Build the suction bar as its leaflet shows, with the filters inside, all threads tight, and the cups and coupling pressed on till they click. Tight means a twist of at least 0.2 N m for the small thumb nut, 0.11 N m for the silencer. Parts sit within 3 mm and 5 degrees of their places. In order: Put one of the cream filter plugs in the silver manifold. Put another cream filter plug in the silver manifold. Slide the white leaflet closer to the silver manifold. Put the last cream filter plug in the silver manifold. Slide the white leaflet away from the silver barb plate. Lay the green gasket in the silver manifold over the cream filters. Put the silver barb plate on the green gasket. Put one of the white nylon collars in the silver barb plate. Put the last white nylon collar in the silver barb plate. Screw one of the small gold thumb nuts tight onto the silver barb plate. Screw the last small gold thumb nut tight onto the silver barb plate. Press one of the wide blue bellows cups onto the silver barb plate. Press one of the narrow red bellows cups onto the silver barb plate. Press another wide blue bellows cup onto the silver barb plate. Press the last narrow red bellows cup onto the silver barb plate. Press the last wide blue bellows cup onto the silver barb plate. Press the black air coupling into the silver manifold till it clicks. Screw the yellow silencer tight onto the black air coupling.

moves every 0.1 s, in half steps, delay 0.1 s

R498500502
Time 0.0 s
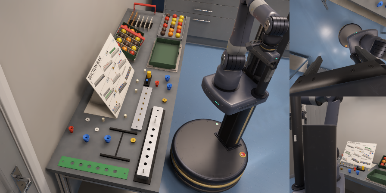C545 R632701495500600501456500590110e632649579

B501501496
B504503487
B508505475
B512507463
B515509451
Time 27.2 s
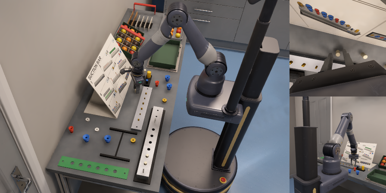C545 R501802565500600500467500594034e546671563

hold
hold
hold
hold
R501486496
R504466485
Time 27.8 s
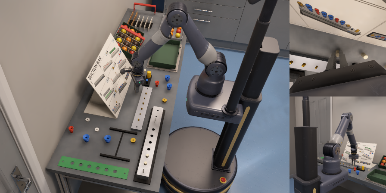C545 R501802565500600499467500594012e546671563

R508454462
R511452431
R514456409
R516464398
R516472398
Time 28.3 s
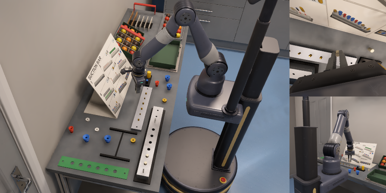C545 R503791551499600500467500594012e554665555

R516476396
R515478394
R516480396
R518484396
R516486396
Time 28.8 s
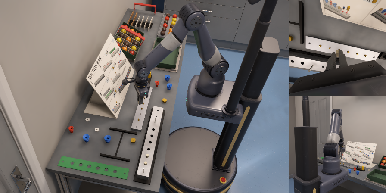C545 R507785523499600500467500594012e560663542

R516488396
R515490394
R517492394
R517494394
R515496394
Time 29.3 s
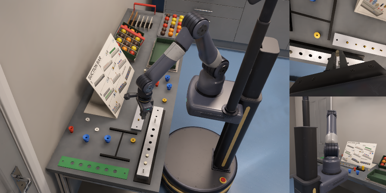C545 R511782493500600500467499594012e562665529

R516500396
R516506396
R516514396
R514520413
R510526440
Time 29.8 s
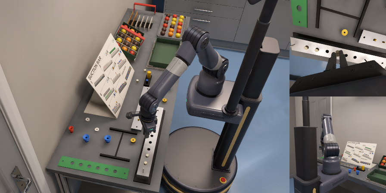C545 R515783464500600500467499594012e562673513

R505524467498502500500
R502516488
hold
hold
hold
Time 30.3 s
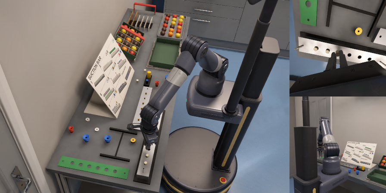C545 R516788455500600500468500595012e561679507

hold
hold
hold
R500500502
hold
R500498502
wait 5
R509502507
R518504509
R517508507
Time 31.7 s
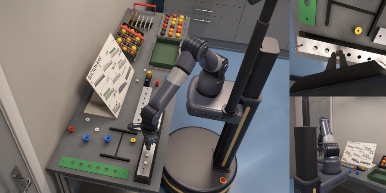C545 R517789456500600500468500595012e561679507

R511514504
R504518501
R502516502
R500516502
R500514502
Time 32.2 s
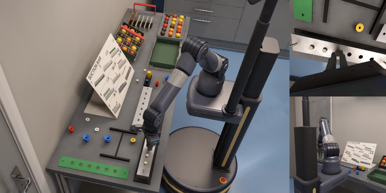C545 R519793456499600500468500595012e561679506

R502508502
hold
hold
hold
R500500502500500498521
hold
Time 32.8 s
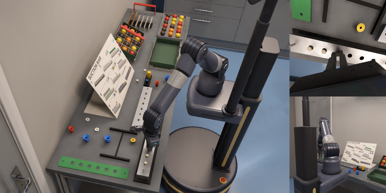C545 R519794456499600500468500595012e560680506

R500500502500500500500
hold
hold
hold
R502490502
R502474502
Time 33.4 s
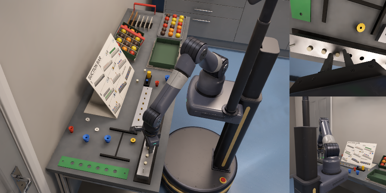C545 R519795456500600500468500595033e560680506

R499460520
R494454552
R491458581
R487470597
R487480607
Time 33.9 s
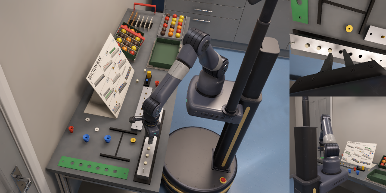C545 R518785466500600500468500595033e563672514

R485486610
R487488609
R487492609
R486494612
R487496609
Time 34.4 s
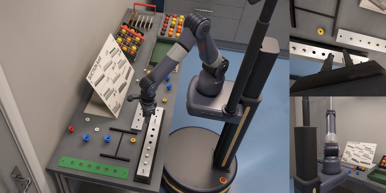C545 R514782495500600499468501595033e564663530

R487498609
R485500610
R485502610
R488502611
R488504611
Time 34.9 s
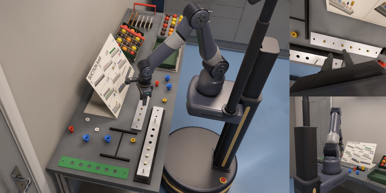C545 R510782525500600499468501595033e563660544

R488506611
R485508610
R485510610
R487512607
R487516607
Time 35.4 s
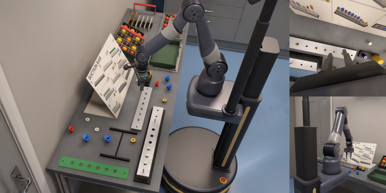C545 R506784555500600499468501595033e561660557

R485520608
R487526605
R488532591504500499500
R492534564
R496528537
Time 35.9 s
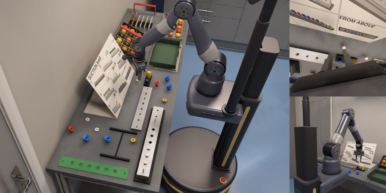C545 R503790583500600499468501595033e554666571

R498516514
R500506502
hold
hold
hold
hold
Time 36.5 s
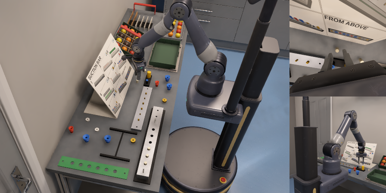C545 R502794587500600500468500595033e551668574

hold
R504498499
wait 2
R500500500
hold
R500508500
R502526498498498502500
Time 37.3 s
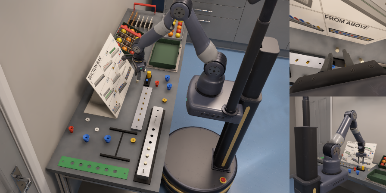C545 R502794587500600500468500595033e551668574

R501534496
R502528498
R500518500
R500510502
hold
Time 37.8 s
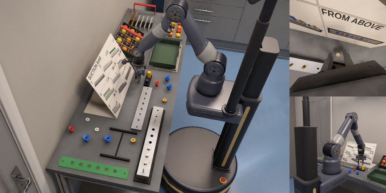C545 R502802587500600500467500594033e547672575

R502500500
hold
hold
hold
R502498500500500500473
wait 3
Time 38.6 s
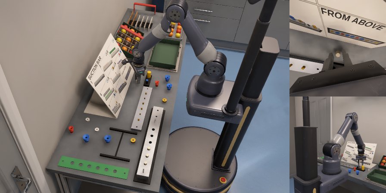C545 R502802587500600500467500594025e547672575

hold
hold
R501488496
R504468485
R508454462
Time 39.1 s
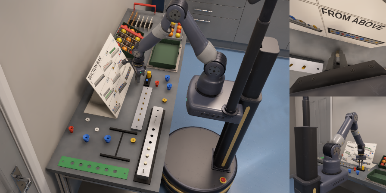C545 R502801586500600500467500594013e547672575

R511454429
R513460407
R514466400
R516472398
R518476396
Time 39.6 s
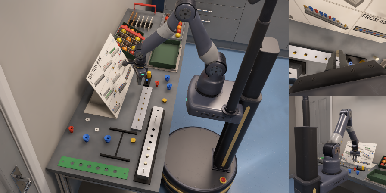C545 R504790567499600500467499594013e556664563

R516480396
R515482394
R515484394
R516486396
R514488396
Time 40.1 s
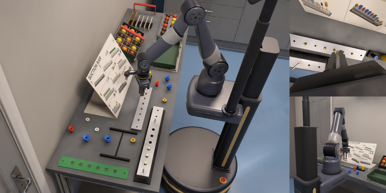C545 R508784538499600501467499594013e561660549

R513488395
R515490394
R516492396
R516496396
R515498394
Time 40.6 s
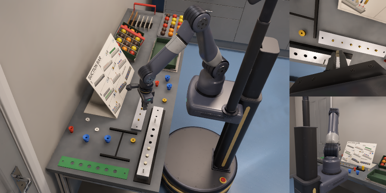C545 R512782509499600501467499594013e564661537

R513500395
R513502395
R516506396
R516512398
R512520411
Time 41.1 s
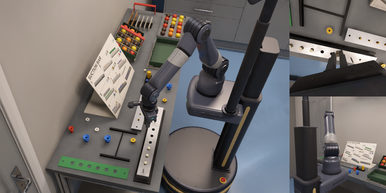C545 R516782480500600501467499594013e564667522

R509526440498502500500
R505524469
R502514488
R502506498
hold
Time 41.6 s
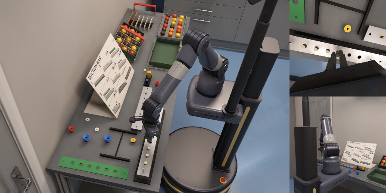C545 R518788465499600500468500595013e562674512

hold
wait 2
R501498504
R499498504
hold
hold
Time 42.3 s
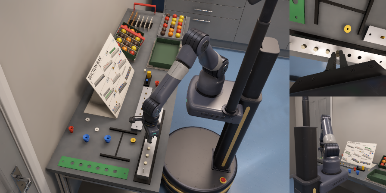C545 R518788465499600500468500595013e562674512

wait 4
R511500504
R517504507
R515510508
R511514504
R507516503
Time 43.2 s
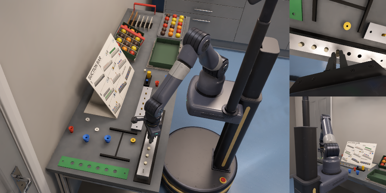C545 R521790466499600500468500595013e563673512

R502516502
R500516502
R500516502
R500508502
hold
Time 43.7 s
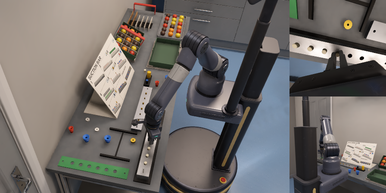C545 R521794466499600500468500595013e561675511

hold
R500502502500500500521
hold
hold
hold
R502498502
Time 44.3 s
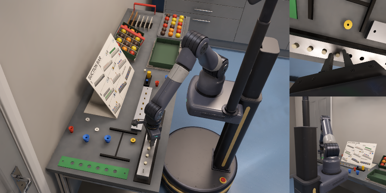C545 R521795466500600500468500595034e561676511

hold
R500488502
R500472502500498500500
R499458520500496500500
R499454555500490500500
R498458585500486500500
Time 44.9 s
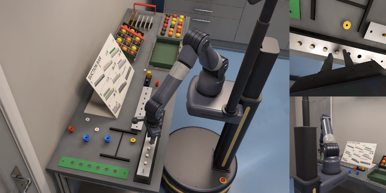C545 R521790468500600500467500594034e563673513

R496468602500484500500
R495478608500484500500
R496482612500484500500
R496486614502484500500
R496490614502484500500
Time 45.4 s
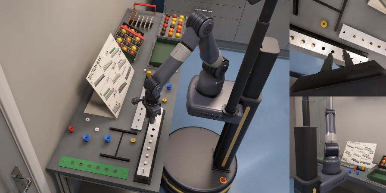C545 R519782495499600499453501588034e567662530

R496492612502484500500
R496492614502484500500
R496494614502482500500
R496496614502482500500
R496498614502484502500
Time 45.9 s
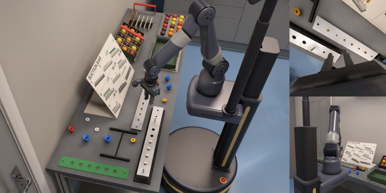C545 R518779525500600499440501580034e570657545

R494500614502484502500
R494502614502484500500
R494504612502484500500
R496504614502484500500
R496506612502484500500
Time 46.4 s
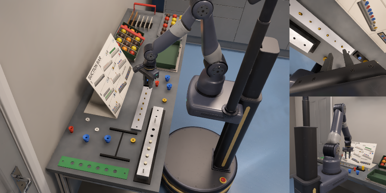C545 R517780556500600499428500569034e570656558

R494510614502484500500
R494512614502484500500
R494514612502484500500
R494518610502484500500
R494524610502484500500
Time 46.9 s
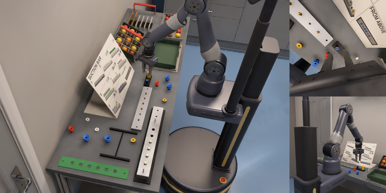C545 R515783586500600499418501558034e566658571

R495532608502484500500
R497538592502484500500
R498540561502488500500
R497534533502494502500
R498520514502496502500
